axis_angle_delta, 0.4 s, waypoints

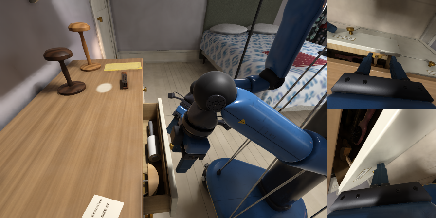R 502 -142 69, 58 30 -75, -36 -74 -57, 0. L 510 89 198, 19 -6 -98, 0 100 -6, 50. Camera 587 328 560, -9 -78 -61, -99 11 1

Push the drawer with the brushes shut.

right position: 7.6 -0.1 0.0; rotation: 0.48 -0.82 -0.31 8.8
left position: 0.0 0.0 0.0; rotation: -0.35 0.88 -0.31 0.1
